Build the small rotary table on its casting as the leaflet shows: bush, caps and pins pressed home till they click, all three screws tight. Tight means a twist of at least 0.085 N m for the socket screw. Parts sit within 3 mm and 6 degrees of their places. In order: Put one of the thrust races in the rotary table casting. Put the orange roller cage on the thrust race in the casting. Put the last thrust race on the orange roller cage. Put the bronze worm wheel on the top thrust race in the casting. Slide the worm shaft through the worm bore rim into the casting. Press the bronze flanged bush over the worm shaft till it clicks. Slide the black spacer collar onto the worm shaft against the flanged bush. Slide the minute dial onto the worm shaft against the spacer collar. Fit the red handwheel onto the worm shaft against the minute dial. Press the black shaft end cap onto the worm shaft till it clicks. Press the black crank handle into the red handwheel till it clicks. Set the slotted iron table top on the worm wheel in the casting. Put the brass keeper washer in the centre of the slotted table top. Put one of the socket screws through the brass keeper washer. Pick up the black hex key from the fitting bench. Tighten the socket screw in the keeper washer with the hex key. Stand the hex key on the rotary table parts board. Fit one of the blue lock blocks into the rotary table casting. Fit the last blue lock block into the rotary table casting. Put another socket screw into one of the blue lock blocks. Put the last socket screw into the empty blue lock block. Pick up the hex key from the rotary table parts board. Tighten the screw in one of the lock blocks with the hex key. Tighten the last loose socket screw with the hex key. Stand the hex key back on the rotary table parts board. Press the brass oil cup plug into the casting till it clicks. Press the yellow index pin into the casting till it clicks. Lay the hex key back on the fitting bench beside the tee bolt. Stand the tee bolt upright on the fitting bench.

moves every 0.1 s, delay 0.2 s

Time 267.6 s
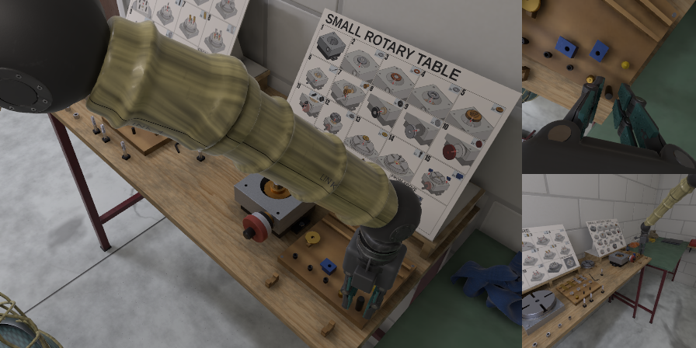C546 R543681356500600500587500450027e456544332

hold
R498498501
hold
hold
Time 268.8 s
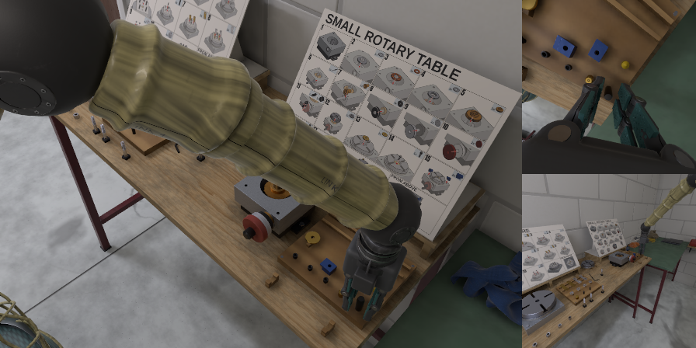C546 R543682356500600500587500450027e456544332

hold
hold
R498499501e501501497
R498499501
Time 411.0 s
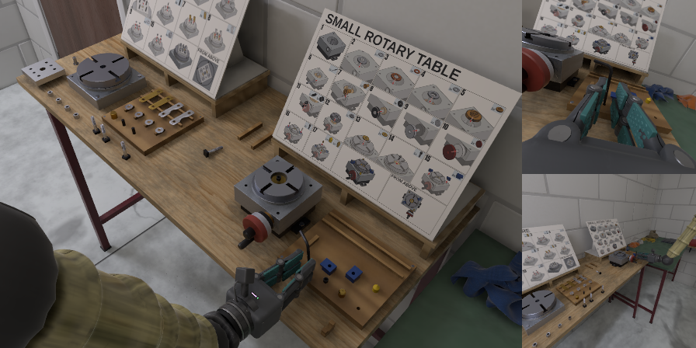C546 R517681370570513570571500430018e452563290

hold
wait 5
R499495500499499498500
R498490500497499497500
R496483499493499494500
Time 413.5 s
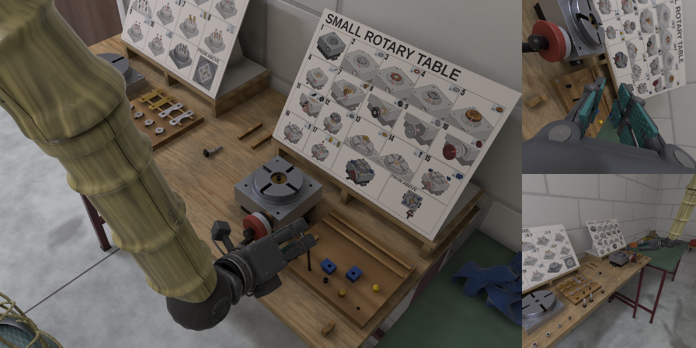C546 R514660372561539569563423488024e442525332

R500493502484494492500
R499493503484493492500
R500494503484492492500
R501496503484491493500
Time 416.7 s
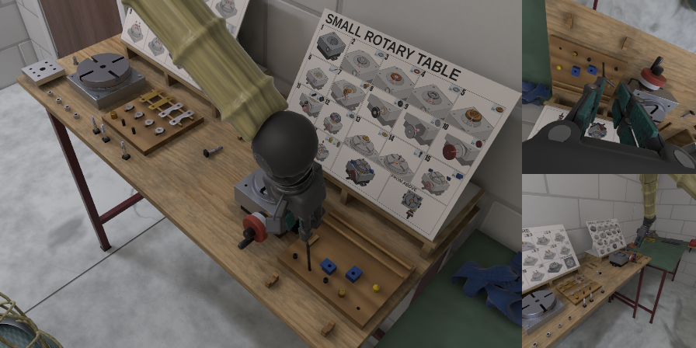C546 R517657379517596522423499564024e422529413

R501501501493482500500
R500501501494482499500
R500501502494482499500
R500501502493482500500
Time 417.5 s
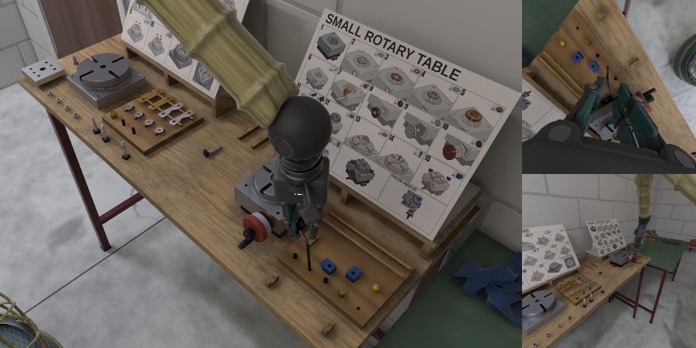C546 R518659380509599510401508513024e423533416

R501501502494483500500
R501501502496489499500
hold
hold
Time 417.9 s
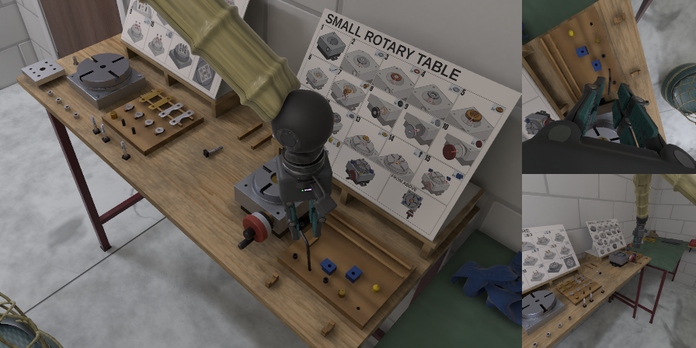C546 R518659380508600503401509487024e422533417

hold
hold
R500501501497493500500
R500501501495485500500
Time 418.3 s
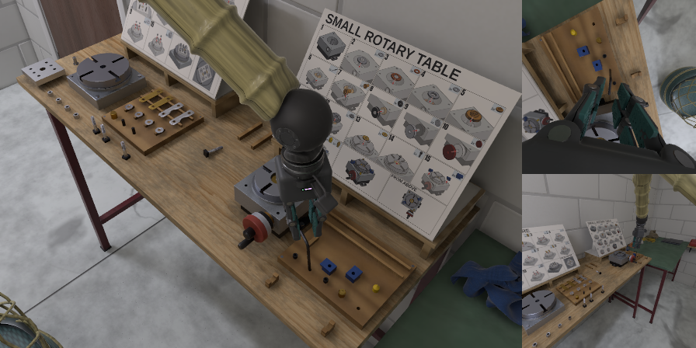C546 R518659380509600503401509486024e422533417

R500501501494484500500
R500502500495486500500e499500501
R500506500497491500500
R499508501
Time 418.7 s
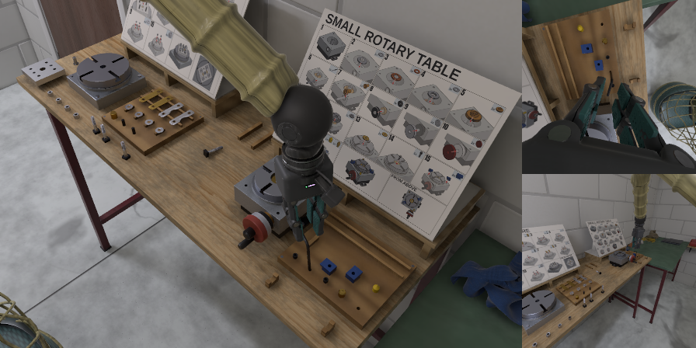C546 R519660381509600498406507467024e422534419

R499506501499499500500
hold
R499499500500500499500
hold
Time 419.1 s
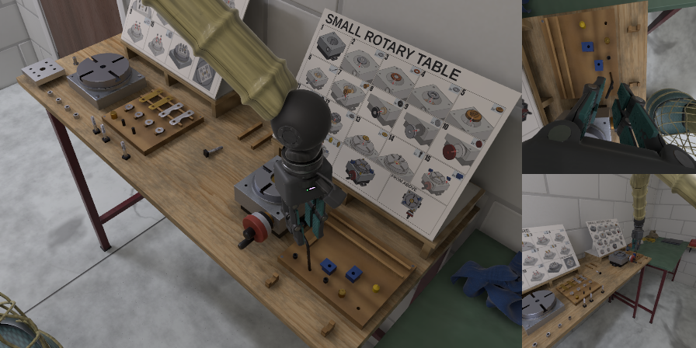C546 R519663381509600496408506461024e422535419

hold
hold
hold
hold
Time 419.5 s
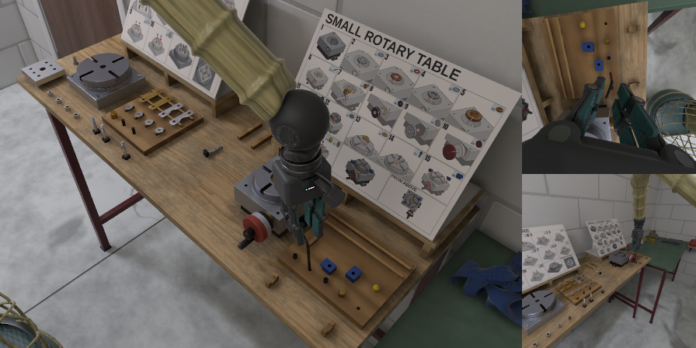C546 R518663381509599496408507461024e422535419

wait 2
R500501500500500500490
R500503500501501500500
R500507499501502499500
R500510498501503499500
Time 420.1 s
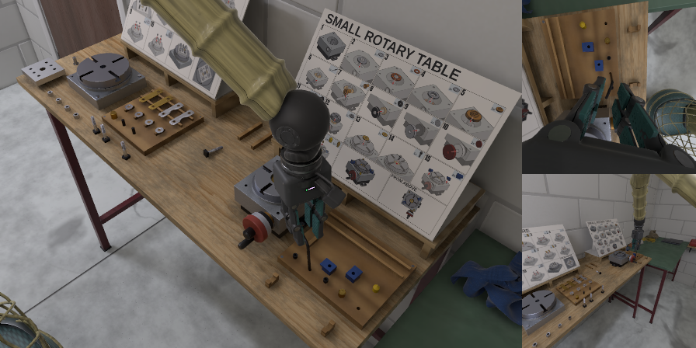C546 R519663381509599496408507461020e422535419

R500510499501502499500
R501509500
R500509500
R500509500e506502497
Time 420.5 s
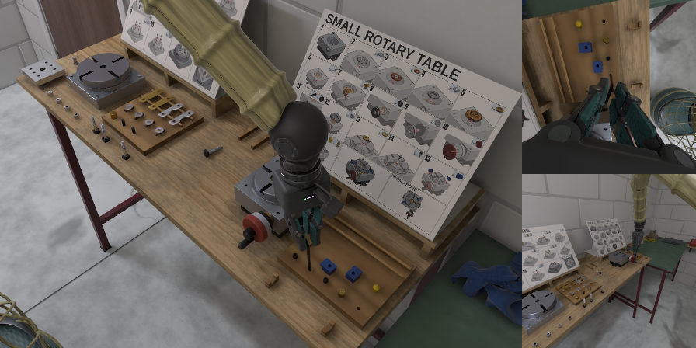C546 R519667380511599497407509464014e424537418

R500508500
R501508500
R500506500
R500503500
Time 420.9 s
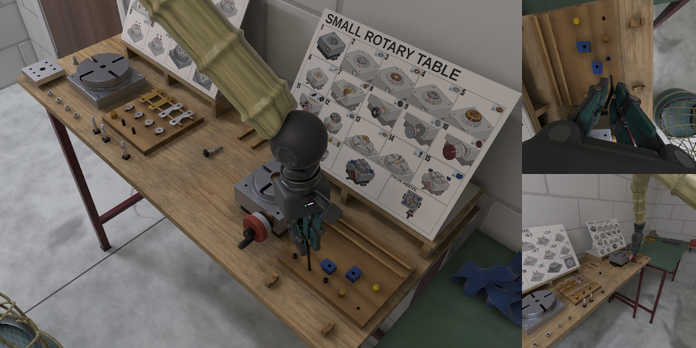C546 R519671380511599497407509464014e426538418

R500501500
hold
hold
hold
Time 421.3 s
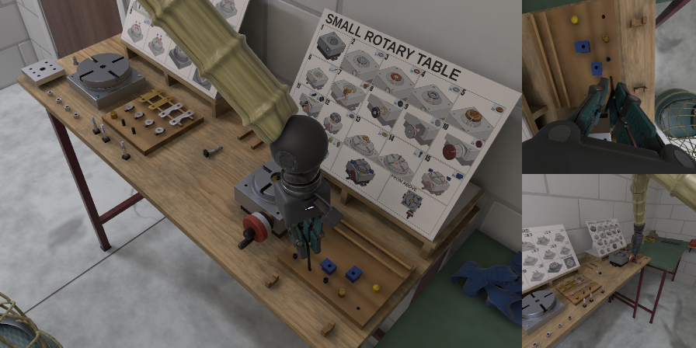C546 R520673380511599497407509464014e427539418

hold
R499499500
hold
hold
R499500500500500500486
hold
R500499500
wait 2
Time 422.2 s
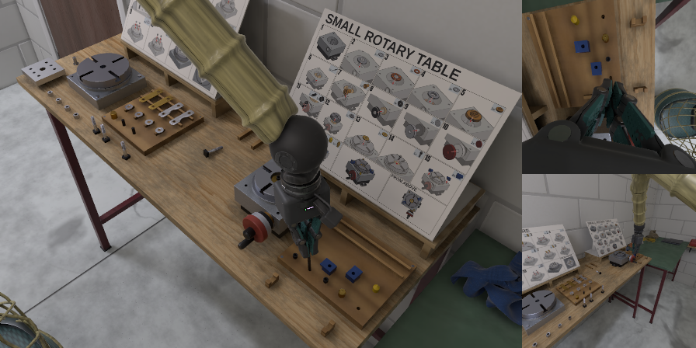C546 R519673380511599497407509464005e427539417

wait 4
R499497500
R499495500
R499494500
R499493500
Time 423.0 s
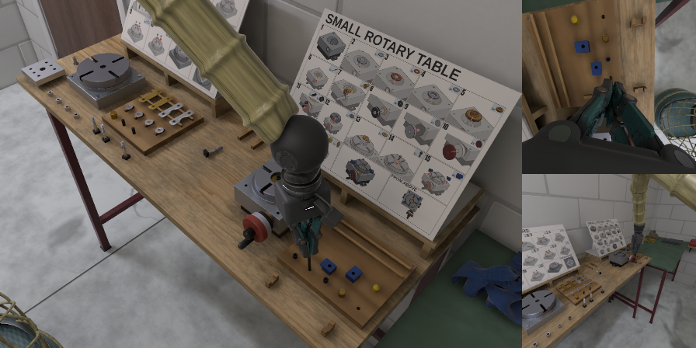C546 R519673380510599497407509464004e427539417

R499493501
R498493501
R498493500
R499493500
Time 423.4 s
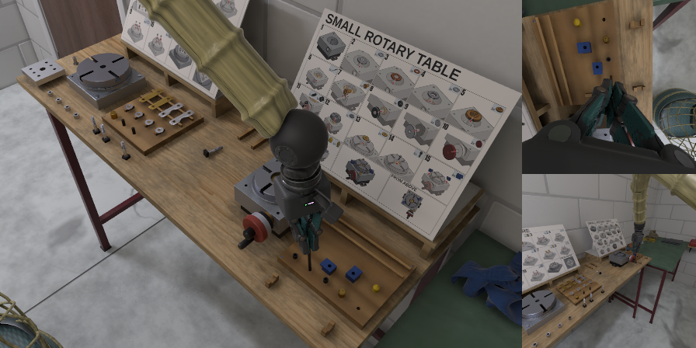C546 R519670380511599497407509464006e426538418

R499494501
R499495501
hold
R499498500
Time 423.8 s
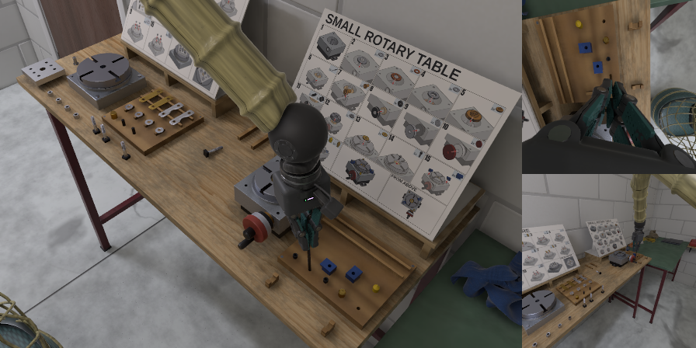C546 R519667380511599497407509464005e425536418

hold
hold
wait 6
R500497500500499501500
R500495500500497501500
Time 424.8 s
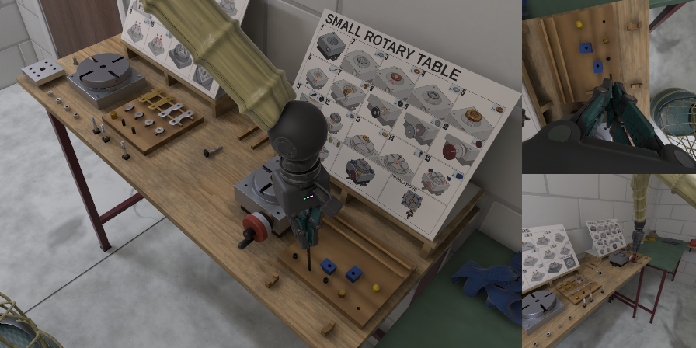C546 R519667380511599497407509464005e424536418

R499492500501494502500
R499489500501491503500e500491489
R499485500500488504500
R499483500500485505500
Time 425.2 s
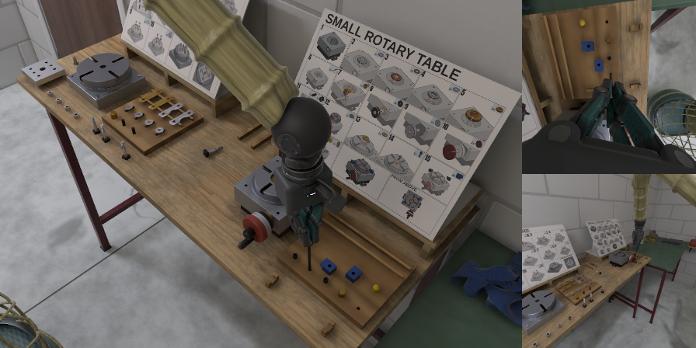C546 R519664380508600499409507458005e424535417

R499482501500484505500e500488486
R498484501500484504500
R498487503500483503500
R498489504500482502500
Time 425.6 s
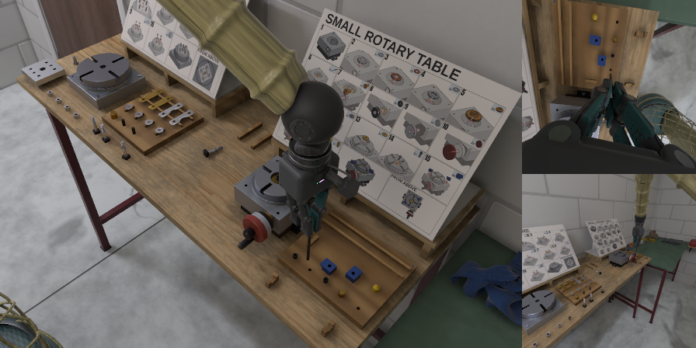C546 R518657380502600500421501439005e424530412

R497491504500482501500
R496491504501483500500
R496492505500483500500e495492497
R497493505500482500500e494498504
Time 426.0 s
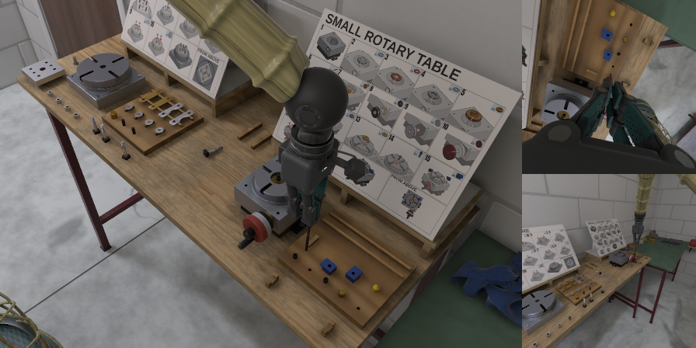C546 R518653382500600500440500420005e423526408

R497492506500482500500
R497492505500483500500
R496491505500483500500e494494501
R496492506500482500500e494498507
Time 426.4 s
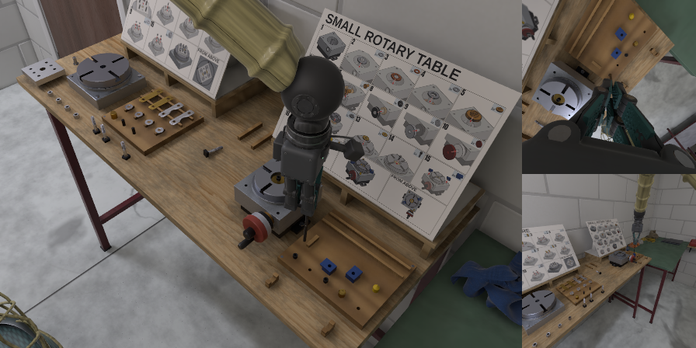C546 R516649384500600500464500407005e420524407

R497493507500482500500
R497493506500483500500e494498503
R496492503500482500500e493500507
R496492504500482500500
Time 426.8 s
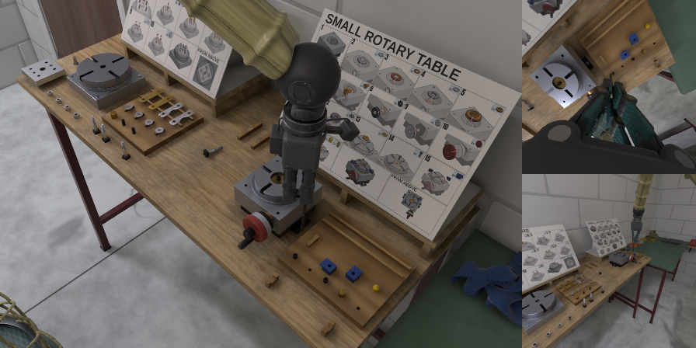C546 R515646387500600500490500401005e418521407

R497493505500483500500
R497494506500483500500e496497501
R498495506500482500500e495501507
R498496507500482500500e496500504
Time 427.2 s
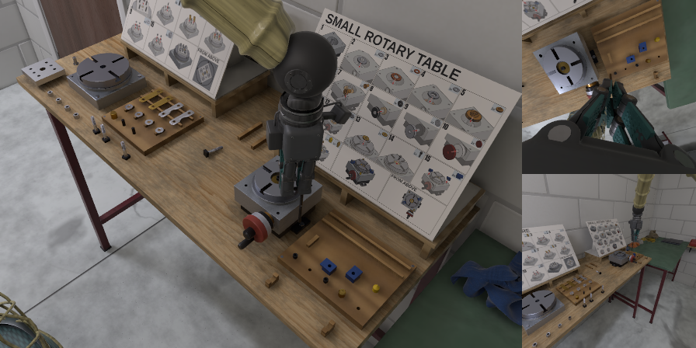C546 R514643388500600500517500401005e415519408

R498497505500483500500e498500503
R499498505500483500500e498502506
R499499506500482500500
R499499506500482500500e500498496
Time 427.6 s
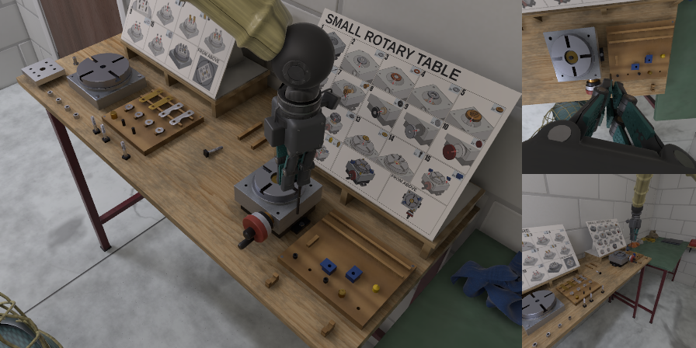C546 R513642391500600500542500409005e413519410

R499498506500483500500e499500501
R499499507501483500500e498503506
R499499508500482500500
R499499507500482500500e498501504
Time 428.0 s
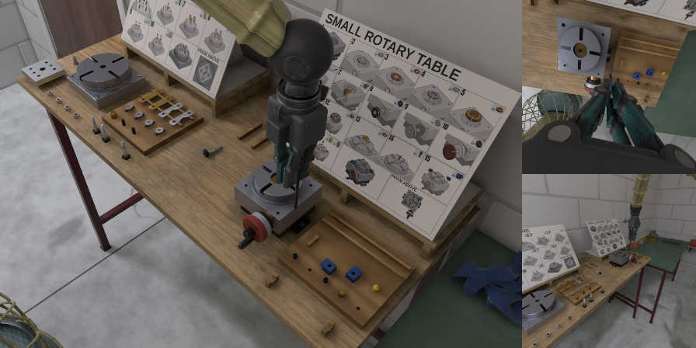C546 R513642393500600500565500424005e413519410

R499498505500483500500e498503507
R499499506500483500500
R499500507500482500500
R499500506500482500500e499500501
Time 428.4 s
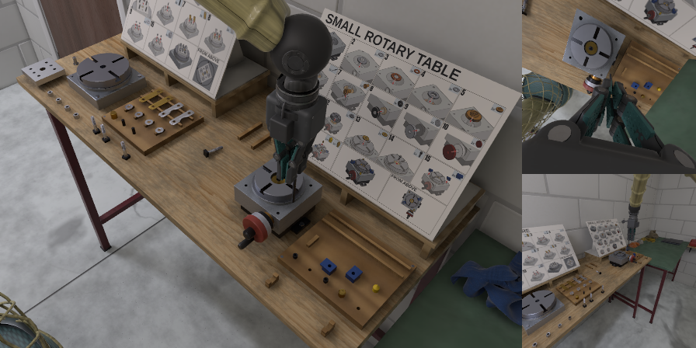C546 R513641396500600500583500444005e412520413

R499499506501483500500e497504507
R499499508500483500500
R498499507500482500500e498501504
R498499506500482500500e497503507
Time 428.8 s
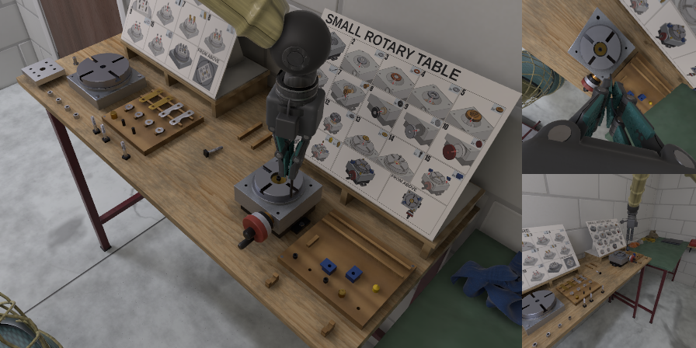C546 R512641399500600500595500468005e411520413

R499500506500482500500
R499501507500483500500
R499500507500482500500e499500502
R498500508500482500500e497504509
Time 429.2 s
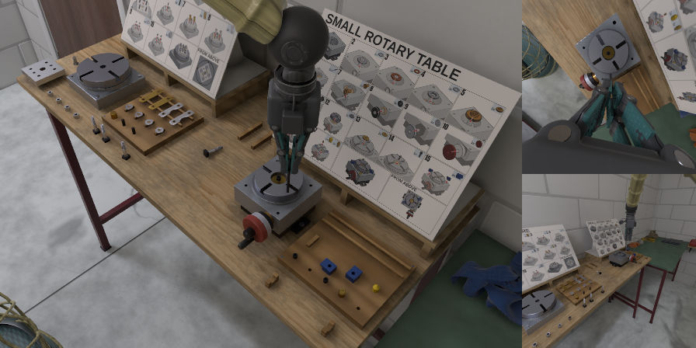C546 R512641402500600500600500495005e410521414

R498501509500483500500
R499501507500483500500e500498497
R499500506501482500500e499500502
R499500507501482500500e497503507
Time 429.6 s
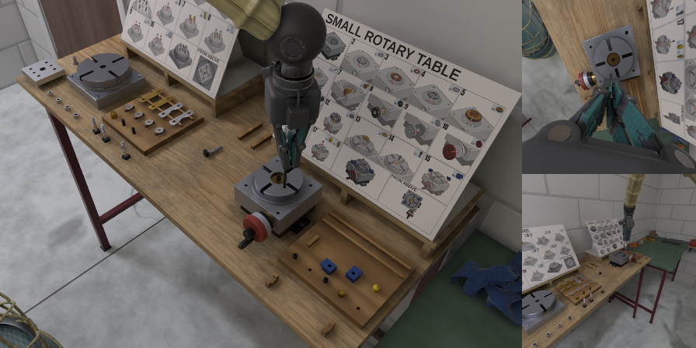C546 R511642406500600500598501522005e410521415

R498501509500483500500
R498501508500484500500
R499500505500486500500e499501503
R500500504500489500500e497506511
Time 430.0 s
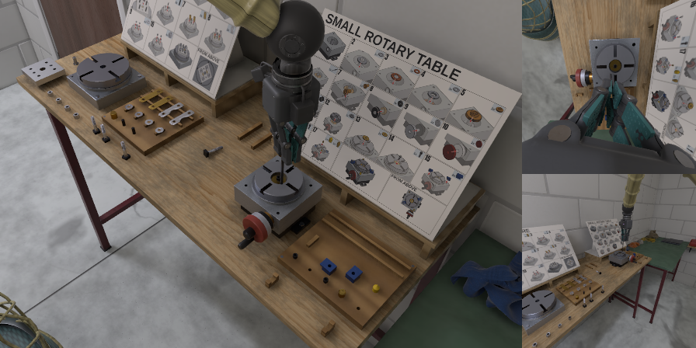C546 R511642409499600500588500547005e409521416

R500501504500493500500
R499500502500496500500
R499499500
hold
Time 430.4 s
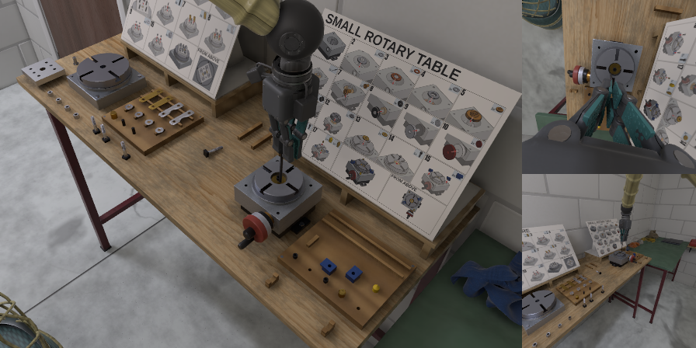C546 R511643411499600500580501559005e409522418

hold
hold
hold
hold
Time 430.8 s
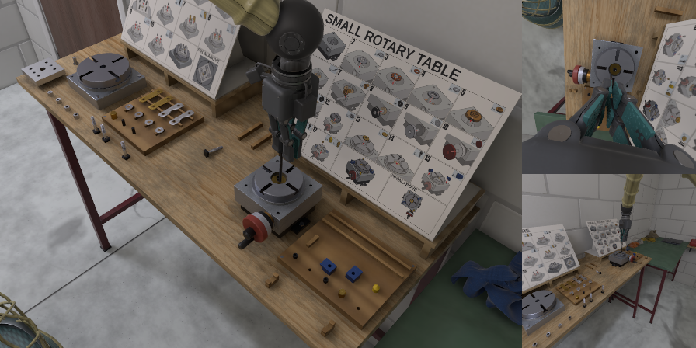C546 R511643411499600500580500560005e409522418

hold
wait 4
R499500501
R499500503
R499500504
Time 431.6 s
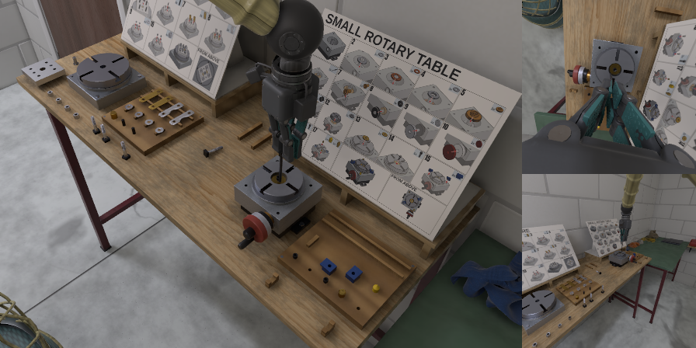C546 R511643410499600500580500560005e409522418

R499500504
R499500504
R499500504
R498500505
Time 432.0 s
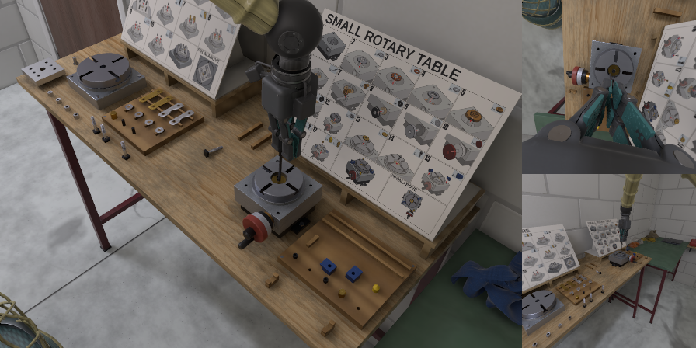C546 R511643412499600500580500560005e409522419

R498500504
R499500503
R499500502
R499500502
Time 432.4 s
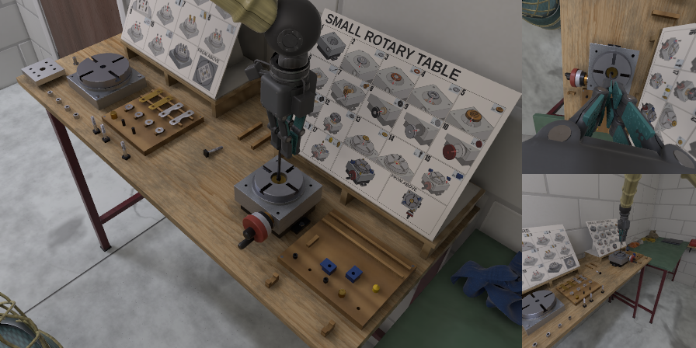C546 R510643414499600500580500560005e408523420

hold
hold
R500499500
hold
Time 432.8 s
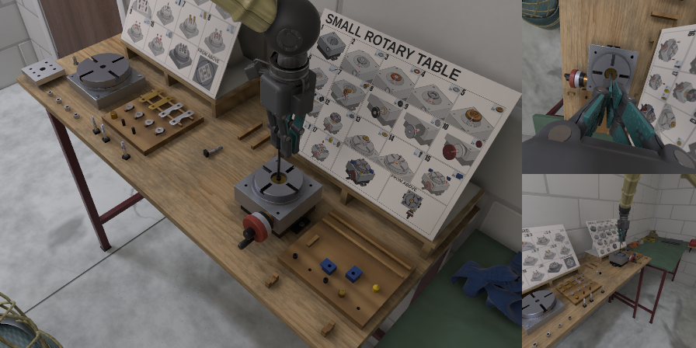C546 R510643414499600500580500560005e408523420

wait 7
R499500500
R499501500
hold
R500501500
R500502500
hold
R500503500
